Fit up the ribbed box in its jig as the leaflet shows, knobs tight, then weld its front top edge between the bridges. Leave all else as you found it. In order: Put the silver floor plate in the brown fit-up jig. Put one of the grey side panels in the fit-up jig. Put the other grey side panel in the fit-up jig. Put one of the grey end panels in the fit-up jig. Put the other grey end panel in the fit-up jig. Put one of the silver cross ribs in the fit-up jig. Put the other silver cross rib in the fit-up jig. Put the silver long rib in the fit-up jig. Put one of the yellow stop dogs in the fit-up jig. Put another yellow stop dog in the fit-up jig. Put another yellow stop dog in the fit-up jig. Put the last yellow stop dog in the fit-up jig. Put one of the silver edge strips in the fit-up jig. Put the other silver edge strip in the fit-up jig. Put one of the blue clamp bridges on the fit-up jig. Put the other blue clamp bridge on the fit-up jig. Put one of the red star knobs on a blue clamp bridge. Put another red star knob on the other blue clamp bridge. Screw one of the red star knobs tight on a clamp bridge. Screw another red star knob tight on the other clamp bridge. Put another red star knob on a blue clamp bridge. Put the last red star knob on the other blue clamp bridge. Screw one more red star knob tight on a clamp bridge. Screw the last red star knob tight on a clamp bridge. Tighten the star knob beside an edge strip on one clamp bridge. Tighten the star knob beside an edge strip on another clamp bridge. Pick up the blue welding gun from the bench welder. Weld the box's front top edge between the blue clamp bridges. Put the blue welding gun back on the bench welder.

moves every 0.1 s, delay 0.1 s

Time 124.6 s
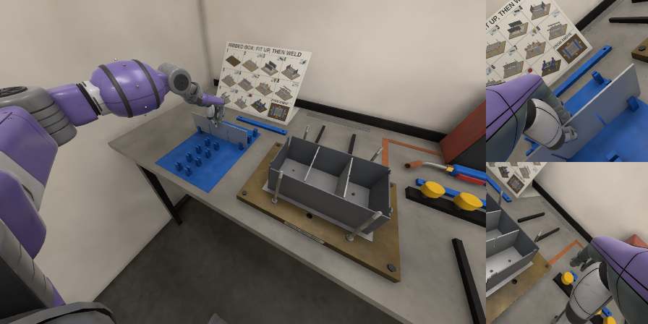C545 R602546279500600500524500597071t515488623i516605624m506544574r490540566e614535193 L475589387504600504433506426000t516461624i521448626m505450624r487453621e408539312

L500475500500500500500e500490501
L501463500
L501453500
L509450493
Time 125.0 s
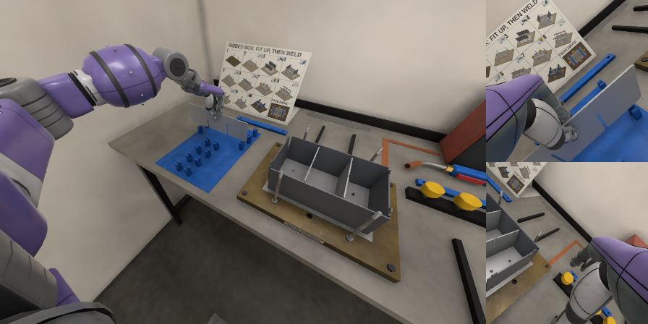C545 R602546279500600500524500597071t515488623i516605624m506544574r490540566e614535193 L475578387504600504433506426000t517461624i521448626m505450624r487454621e408536312

L521457483
L534470473
L541479469
L544485466500500499500e512495508
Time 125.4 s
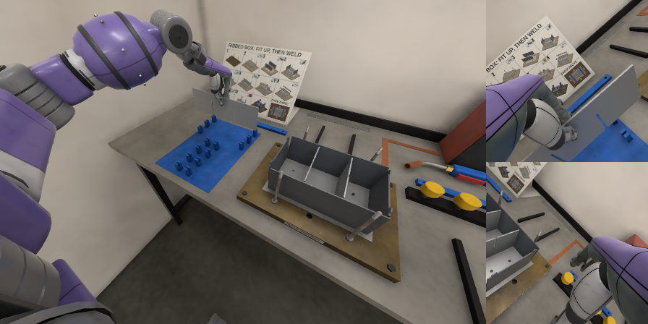C545 R602547279500600500524500597071t515488623i516605624m506544574r490540566e614535193 L485562380504600504433506426000t517461624i521448626m505450624r487454621e410533314

L545487464e514494509
L543488465
L544488465
L545487464
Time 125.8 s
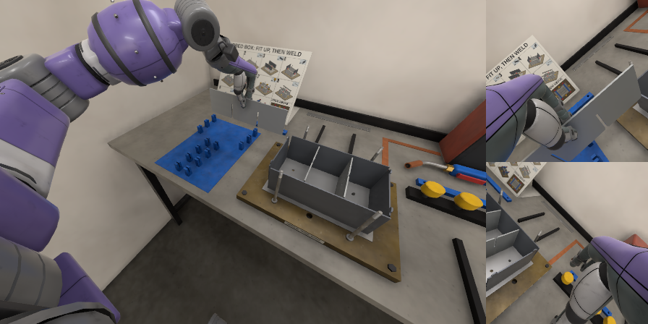C545 R602546279500600500525500597071t515488623i516605624m506544574r490540566e614535193 L503557365505600504433506426000t517461624i521448626m505450624r487454621e416530317

L544487465
L545487465e533491513
L544487465t502466481m499507497
L545487464
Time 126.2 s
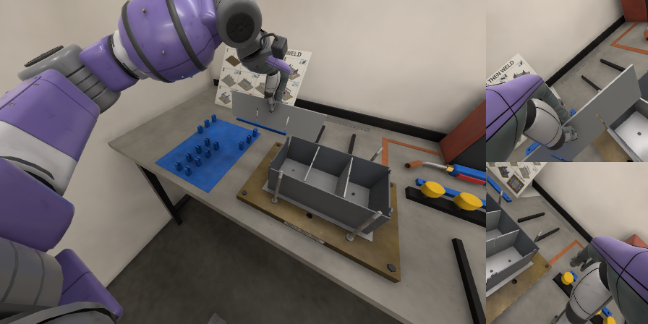C545 R602546279500600500524500597071t515488623i516605624m506544574r490540566e614535193 L522553351505600504433507426000t517461624i521448626m505450624r487454621e428529323

L544489465500500499500
L544487465e545489506
L543487465e546487503
L543490466e547487500
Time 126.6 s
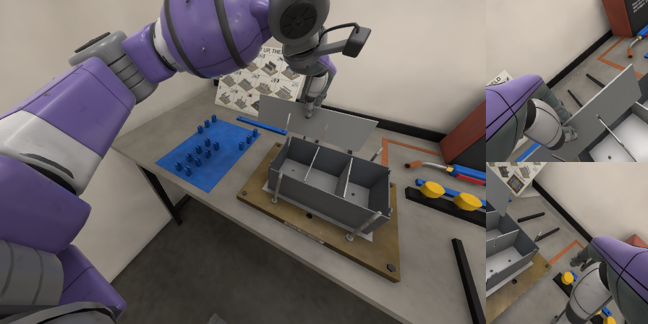C545 R602547279500600500524500597071t515488623i516605624m506544574r490540566e614535193 L540548336506600504433507426000t517461624i521448626m503451624r487454621e446525327

L544497465e549490497
L534513473e536501497
L518534485e516517500
L505541495500500499500e501523502
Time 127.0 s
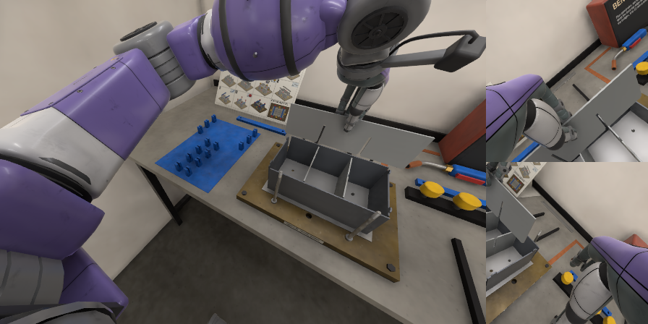C545 R602547280500600500524500597071t515488623i516605624m506544574r490540566e614535193 L555551324506600504433507426000t517460624i521448626m503450624r487454621e464522326

L500532499t501466481m501506496r501505498e499517501
L500514500e497508501
Le500503500
hold
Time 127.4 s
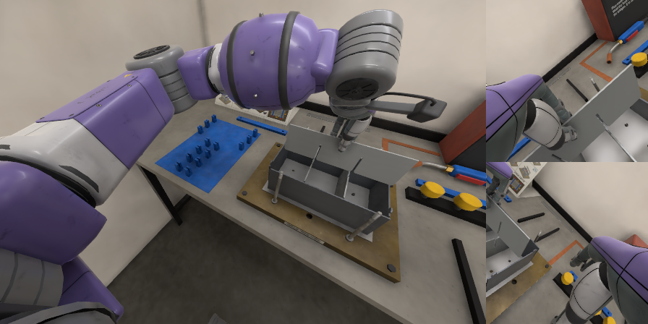C545 R602546279500600500525500597071t515488623i516605624m506544574r490540566e614535193 L556562323507600504433508426000t516460624i521448626m504450624r487454621e465528326

L500498500
hold
L499499500
L498499499500502500500
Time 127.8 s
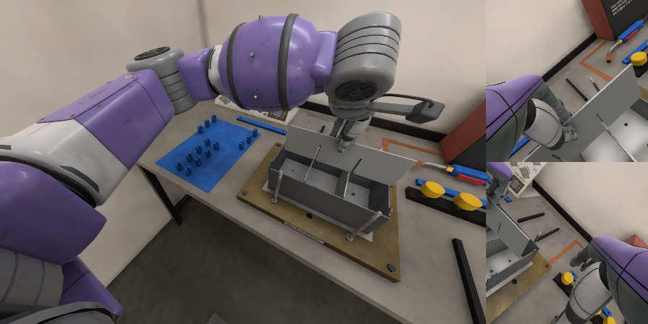C545 R602546279500600500524500597071t515488623i516605624m506544574r490540566e614535193 L556562323507600504433508426000t516460624i521448626m504450624r487454622e465529327

L498500499
L499501499500502500500t500466481i497525487m501505497r502505497
L500501500
hold
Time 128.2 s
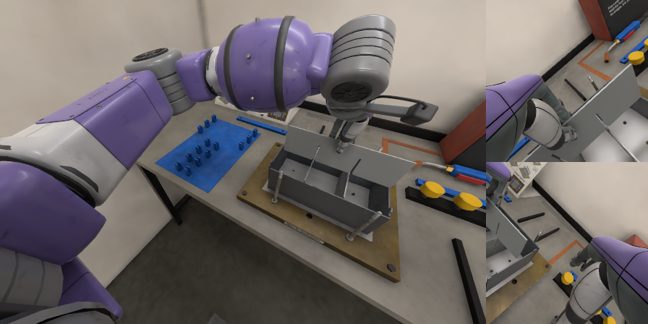C545 R602546279500600500524500597071t515488623i516605624m506544574r490540566e614535193 L556563323507600504431508428000t516461624i521448626m504450624r487454621e464529327

L499499500
hold
hold
hold
L500500500501499499500
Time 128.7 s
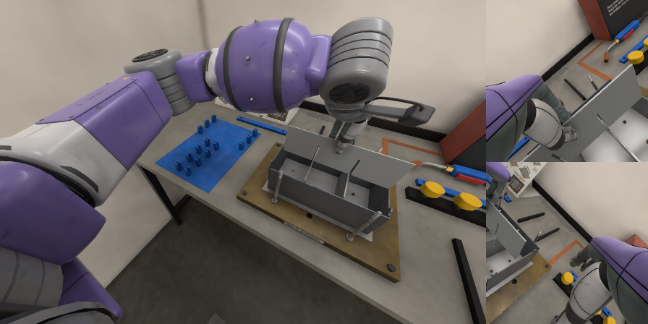C545 R602546279500600500524500597071t515488623i516605624m506544574r490540566e614535193 L555563323507600504431508428000t516461624i521448626m504450624r488454621e464530327

L501501499
L500503499501499499500
L500504499
L500505500
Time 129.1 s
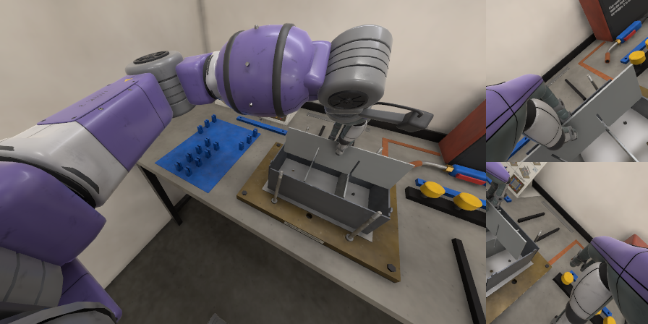C545 R602546279500600500524500597071t515488623i516605624m506544574r490540566e614535193 L556564323508600506432509427000t516461624i521448626m504450624r488454621e464530327

L500505500
L500505500
L500506500
L500510500e499503500
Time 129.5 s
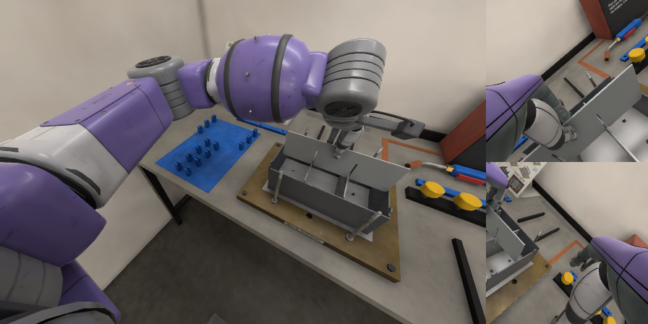C545 R602546279500600500524500597071t515488623i516605624m506544574r490540566e614535193 L556567323508600506432509427000t516461624i521448626m504450624r488454621e464532327

L500514500t499466482m500505498e498505500
L500518500e498508500
L500519500e498510500
L499519500e497511500
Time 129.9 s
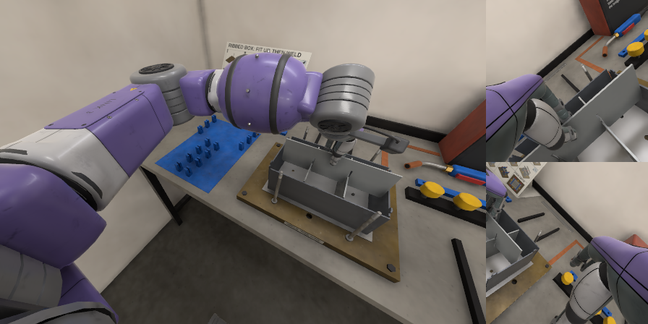C545 R602547279500600500524500597071t515488623i516605624m506544574r490540566e614535193 L556574323508600506432509427000t516461624i521448626m504450625r488454621e463535327

L500517500e497510500
L500515499e500509499
L500513500e500507499
L500512500e500507499
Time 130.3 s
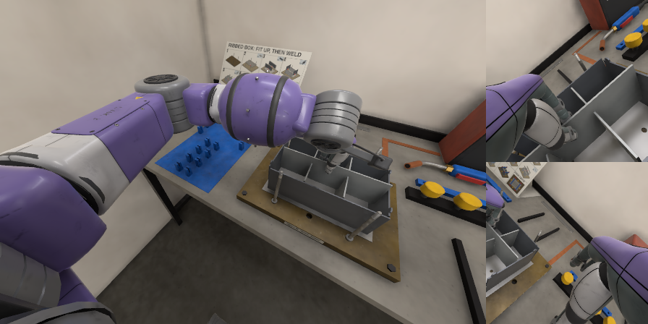C545 R602546279500600500524500597071t515488623i516605624m506544574r490540566e614535193 L556581323508600506432509427000t516461624i521448626m503450625r488454621e463539326

L500512500e498506500
L500510500e498505500
L500507500e499503500
L500503500
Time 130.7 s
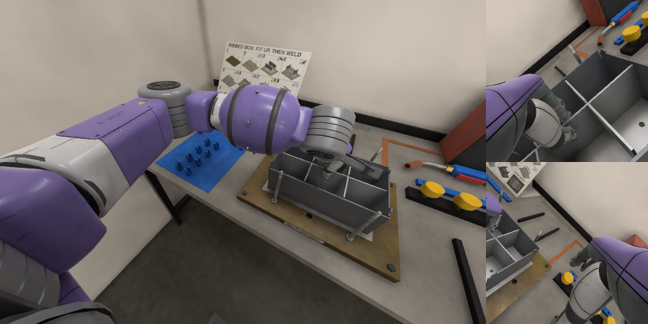C545 R602546279500600500524500597071t515488623i516605624m506544574r490540566e614535193 L556587323508600506432509427000t516461624i521448626m503450625r488454621e463542326

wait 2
Rm500500501
Ri502501500m500501511
Ri505501500m499514534
Ri507501500m499537546
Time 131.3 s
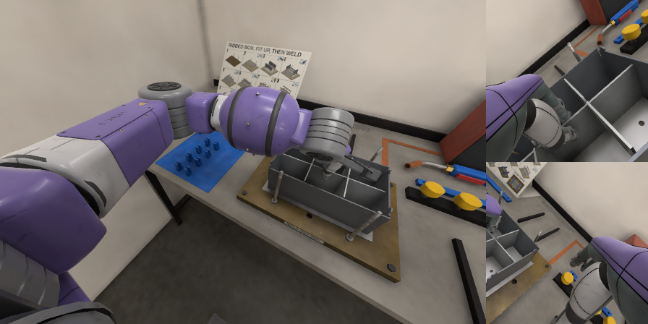C545 R602546279500600500524500597071t515488623i516605624m506543577r490540566e614535193 L556587323508600506432509427000t516461624i521448626m503450625r488454621e463542326

Ri506500500m501557537
Rm501544517
Rm501526502
Rm500512500
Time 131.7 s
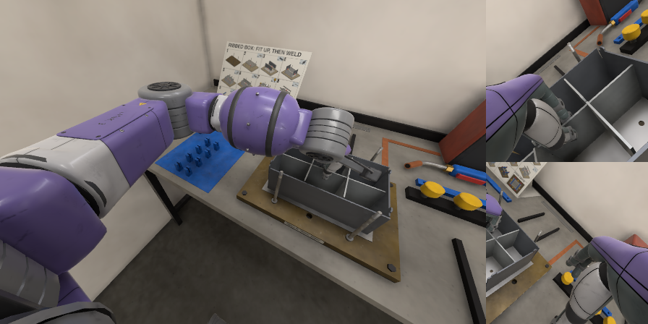C545 R602546279500600500524500597095t515488623i523602625m506594626r490540566e614535193 L556587323508600506432509427000t516461624i521448626m503450625r488454621e463542326

hold
R506502501500502501500t500505501i500497500m500491500 L500500500t498482493i499513495m501502499r501503498
R518506502500506501500t500510501i500492500 Lt500501500i500501500m500501500r500501500
R531512503501511502500t500512501i501492499m500489500 Li500499500m500499500r500499500
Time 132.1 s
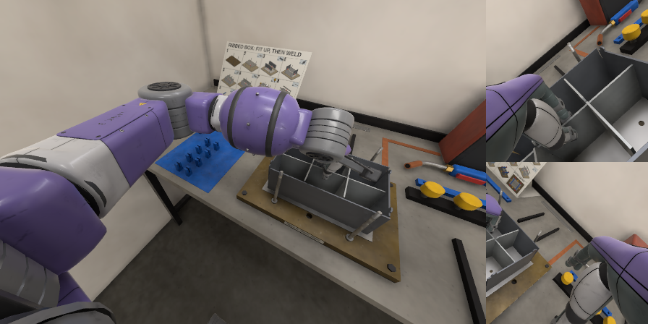C545 R603547280500600500525500597096t515489623i523600626m506604626r490540566e614535193 L556587323508600506432510427000t516461624i522448626m504450625r488454621e463542326

R542516504502516502500t500513500m500495500 Lt500501500i499498500m499498500r500498500
R548518505502518502500t500505500i500494499m500495500 L500496500t499501500i499498500m500497500r500497500
R549518505501519502500t500505500i500495500m500495500 L500489500t499502500i499497500m500497500r500497500
R550519506501519502500i500499500m500499500 L499481500t499508499i500488500m500490500r500489500
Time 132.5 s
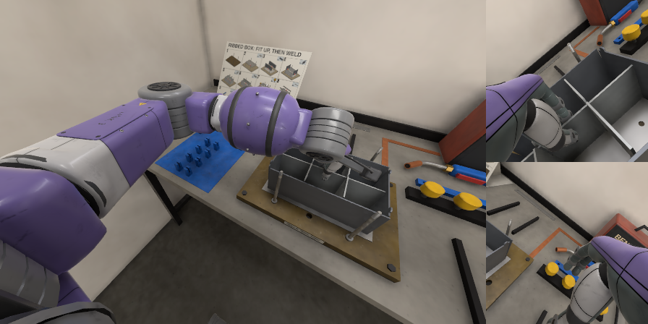C545 R619552281497600502544500590072t515503624i524591625m506591625r490540566e614537191 L556587323508600506432510427002t516464625i522445626m503448625r488452621e463542326

R549519506502519502500t500511500i500497500m500497500r500500499 L499475500t499510499i500487500m500488500r500486500
R549519505503519502500t500502500i500499500r500499500 L495467502500501501500t500506500i500492499
R549518505503519502500t500506500i500495500m500496500r500500499 L488461504t500502501r500492500e490476502
R549518506503519501500t499496500i500501500m500499500r500500501 L475463509499502501500e476476502
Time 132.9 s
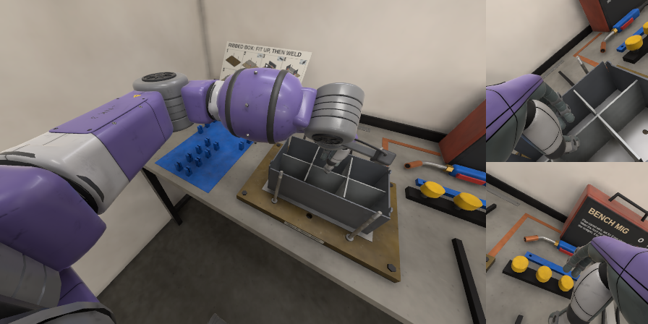C545 R639560283493600505566500575062t516510624i524587625m506588625r490540566e614540193 L555576323508600506432509428022t515472624i521434626m503437625r488439621e462537327

R549518506502518501500i500501500 L463472513498502502500t500499500
R548519506502518501500 L454480517498502502500
R549518506503519501500t500499500 L451481518499502502500
R546521506503519501500 L451481518499502502500
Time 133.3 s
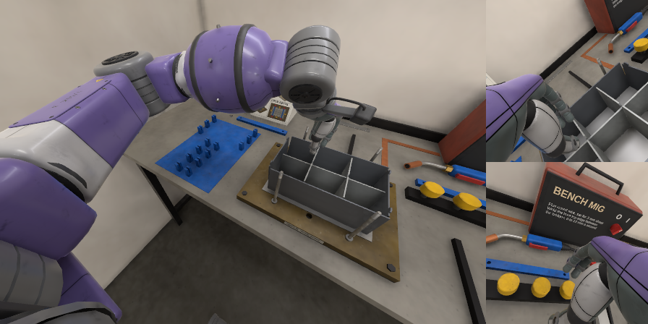C545 R659568286492599510583501555065t515507625i524587625m506586625r490540566e614542201 L542564328506600504430507429021t515472624i521435625m503435625r488435621e448530327

R542523505503519500500 L452481517499502502500
R531530504503519500500e497505522 L452482518498502502500e454492487
R518539503503519500500e496510512 L452482518498502502500e456492483
R507542501503516499500 L452482517499502502500e460494482
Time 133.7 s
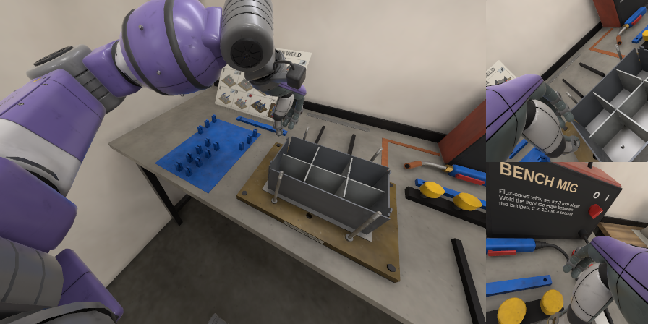C545 R676578288493599516595501531065t515507625i524587625m506587625r490540567e612544212 L521557335504600503427505431021t515472624i521435625m503435625r488435621e428528323

R502538501502511499500 L453482517499501502500e462496481
R500529500 L456483516499501502500
R500520501500502500500 L463485513499501502500
R500512501 L476490509
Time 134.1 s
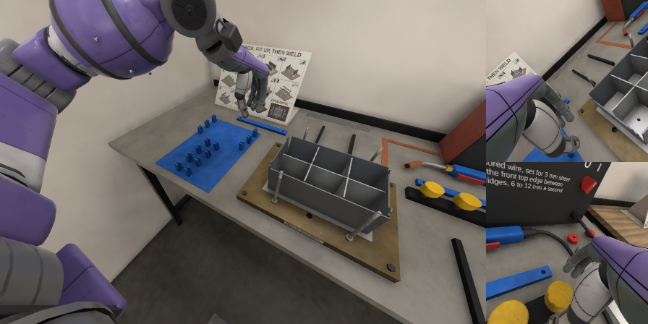C545 R678593288497598519599500515065t515507625i524587625m506587625r490540567e611550213 L502549342502600501426502433021t515472624i521435625m503435625r488435621e412526315

L489496504
hold
hold
hold
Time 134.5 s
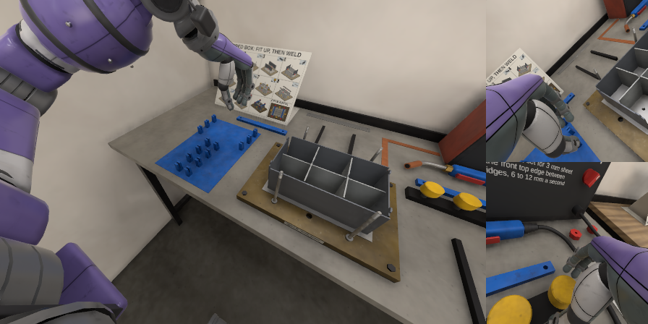C545 R678597288497598519599500515065t515507625i524587625m506587625r490540567e610551214 L495547345501600501426501433021t515472624i521435625m503435625r488435621e408526313

Rt500504500i500495500m500495500
hold
Rt500504500i500495500m500495500
Rt500504500i500495500m500495500
Rt500504500i500495500m501495500
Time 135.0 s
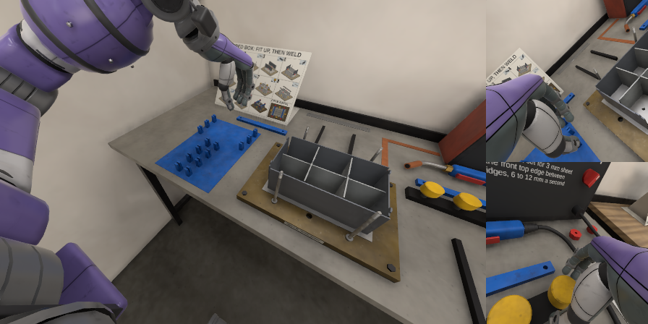C545 R678596288497598519599500515057t515510625i524582625m506582625r490540567e610551214 L495547345500600501426501433021t515472624i521435625m503435625r488435621e408526313

Rt500504500i500495500m501495500
Rt500504500i500495500m500495500
Rt500504500i500495500m500495500
Rt500504500i500495500m500495500
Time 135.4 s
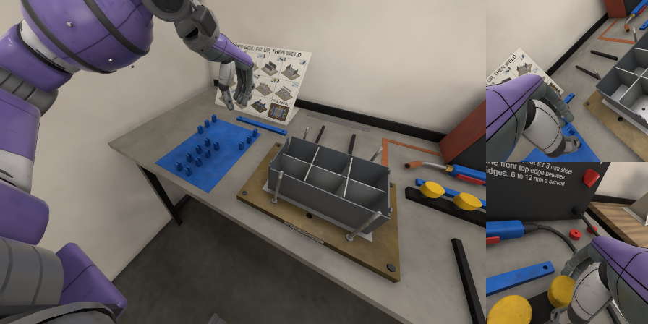C545 R678596288497598519599500515046t515515625i524576625m507576625r490540567e610551214 L495547345500600501426501433021t515472624i521435625m503435625r488435621e409526313

Rt500504500i500495500m500495500
Rt500505500i500495500m500495500
Rt500505499i500498499m500498499r500500499
Rt501515497i499494498m500494498r500500497
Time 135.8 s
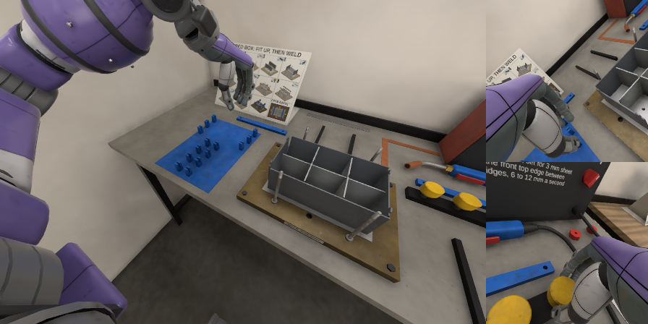C545 R678596288497598519599500515038t515518625i524571626m506571626r490540567e610551214 L495547345500600501426501433021t515472624i521435625m503435625r488435621e408526313

Rt502524494i499490497m499490496
R499500500t502526493i498487497m499488496r500500497
Ri498486497m499487495r500500497
R500496499r500500497
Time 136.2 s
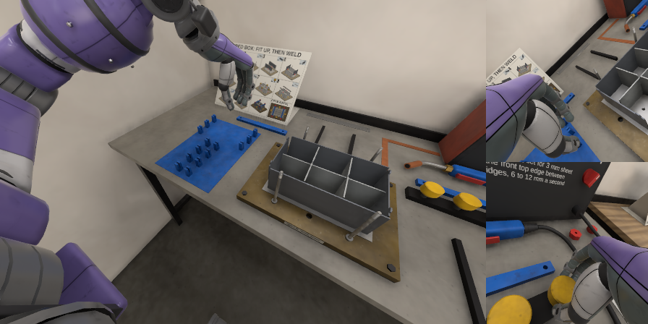C545 R678596288497598519599500515035t515521624i524571625m506571625r490540563e610551214 L495547345500600501426501433021t515472624i521435625m503435625r488435621e408526313

R500490500r500500497
R500478500501499500500r500500497
R500467500501497500500
R496458500500493500500t502525493m501487496r500501497
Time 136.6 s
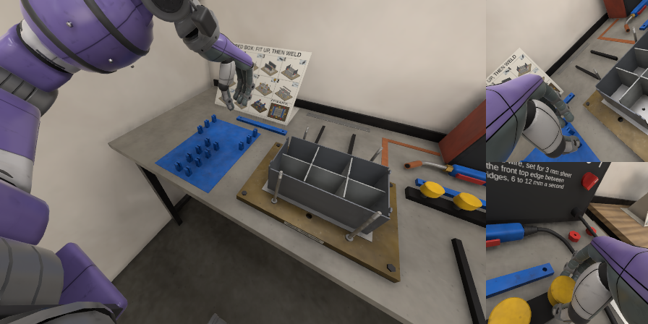C545 R678593288497598519599500515035t515521624i523571625m505570625r490540560e611549213 L495547345500600501426501433021t515472624i521435625m503435625r488435621e408526313

R489452502500488500500
R476462503500486500500
R460479505500485500500r500501499
R448495507500485500500e502503474
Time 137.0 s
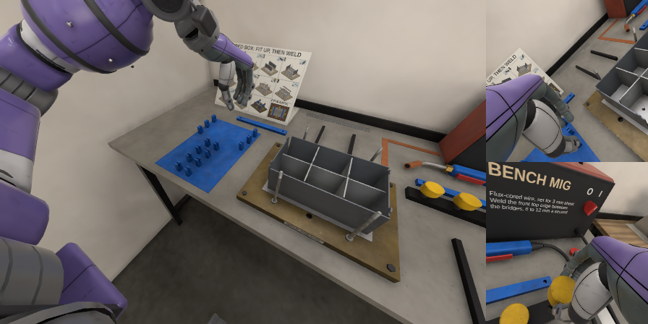C545 R673576289494598519596500529035t515520624i524571625m507571625r490541557e612544210 L495547345500600501426501433021t515472624i521435625m503435625r488435621e408526313

R445502508500487500500e501503478
R444503508500487501500e500503482
R443503508500486501500e500503487
R443503508500486501500e500502492
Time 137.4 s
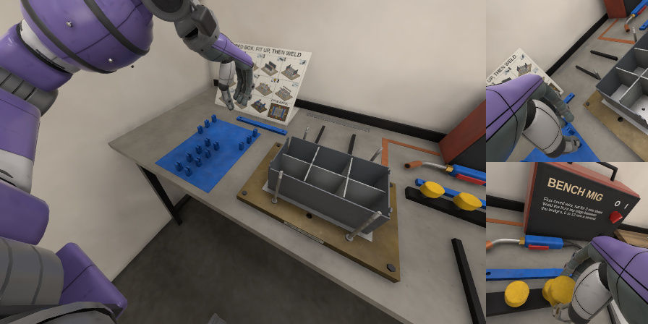C545 R652575292492598518588499547035t515520624i524571625m507570625r490542556e613546201 L495547345500600501426501433021t515472624i521435625m503435625r488435621e408526313

R444503508500486501500
R443503508500486501500
R444504508500487501500
R444503508500487501500
